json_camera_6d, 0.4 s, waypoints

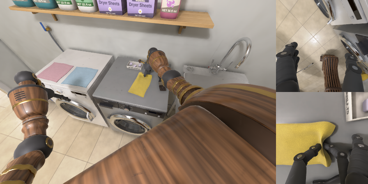R 67 -158 965, -19 57 80, 34 -72 60, 1, tips 0 -10 145, 23 86 142, 0 8 147, -23 85 142. L -534 83 683, 0 62 78, 86 -40 32, 126, tips 0 76 145, 23 -74 147, 0 -74 147, -23 -74 147. Camera 675, 0 -62 -78
{"right": {"position": [0.067, -0.158, 0.965], "rotation": [-0.920, -0.388, 0.055, 0.341, -0.724, 0.599], "gripper": 0.001, "thumb": [0.000, -0.010, 0.145], "index": [0.023, 0.086, 0.142], "middle": [0.000, 0.008, 0.147], "ring": [-0.023, 0.085, 0.142]}, "left": {"position": [-0.534, 0.083, 0.683], "rotation": [-0.510, -0.672, 0.537, 0.860, -0.398, 0.319], "gripper": 0.126, "thumb": [0.000, 0.076, 0.145], "index": [0.023, -0.074, 0.147], "middle": [0.000, -0.074, 0.147], "ring": [-0.023, -0.074, 0.147]}}

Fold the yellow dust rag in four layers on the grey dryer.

{"right": {"position": [0.062, -0.163, 0.935], "rotation": [-0.926, -0.376, 0.033, 0.333, -0.771, 0.543], "gripper": 0.000, "thumb": [0.000, 0.004, 0.139], "index": [0.023, 0.082, 0.143], "middle": [0.000, -0.013, 0.137], "ring": [-0.023, 0.078, 0.145]}, "left": {"position": [-0.534, 0.083, 0.683], "rotation": [-0.510, -0.672, 0.537, 0.860, -0.398, 0.319], "gripper": 0.126, "thumb": [0.000, 0.076, 0.145], "index": [0.023, -0.074, 0.147], "middle": [0.000, -0.074, 0.147], "ring": [-0.023, -0.074, 0.147]}}
